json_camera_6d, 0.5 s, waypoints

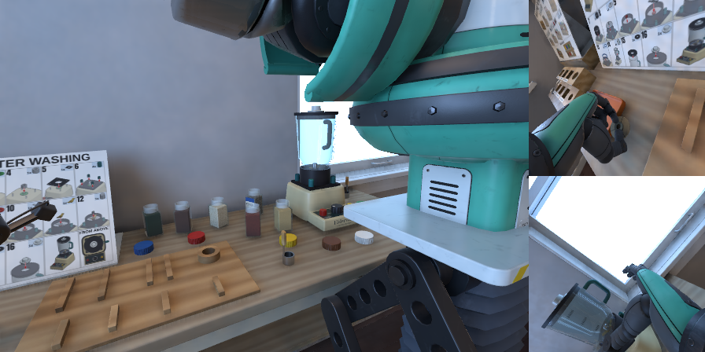R 355 -120 825, -98 -2 21, 21 -24 95, 96, tips 15 -33 109, 21 127 110, 4 127 112, -12 127 108, -30 122 87. L -460 242 405, 3 97 24, 98 1 -18, 6, tips 18 -29 107, 19 -56 108, 6 -45 64, -10 -42 58, -22 -41 52. Base. Camera 343, -3 -97 -24
{"right": {"position": [0.355, -0.120, 0.825], "rotation": [-0.032, -0.970, -0.241, 0.208, -0.243, 0.948], "gripper": 0.096, "thumb": [0.015, -0.033, 0.109], "index": [0.021, 0.127, 0.110], "middle": [0.004, 0.127, 0.112], "ring": [-0.012, 0.127, 0.108], "little": [-0.030, 0.122, 0.087]}, "left": {"position": [-0.460, 0.242, 0.405], "rotation": [0.175, -0.242, 0.954, 0.984, 0.011, -0.178], "gripper": 0.006, "thumb": [0.018, -0.029, 0.107], "index": [0.019, -0.056, 0.108], "middle": [0.006, -0.045, 0.064], "ring": [-0.010, -0.042, 0.058], "little": [-0.022, -0.041, 0.052]}, "base": [0.000, 0.000, 0.000]}

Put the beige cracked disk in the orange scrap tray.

{"right": {"position": [0.355, -0.120, 0.826], "rotation": [-0.032, -0.970, -0.241, 0.208, -0.243, 0.948], "gripper": 0.096, "thumb": [0.016, -0.033, 0.109], "index": [0.021, 0.127, 0.109], "middle": [0.004, 0.126, 0.112], "ring": [-0.012, 0.127, 0.108], "little": [-0.030, 0.122, 0.087]}, "left": {"position": [-0.499, 0.248, 0.387], "rotation": [0.060, -0.238, 0.969, 0.998, -0.014, -0.065], "gripper": 0.000, "thumb": [0.017, -0.031, 0.105], "index": [0.020, -0.052, 0.106], "middle": [0.006, -0.045, 0.064], "ring": [-0.011, -0.042, 0.058], "little": [-0.021, -0.040, 0.053]}, "base": [0.000, 0.000, 0.000]}
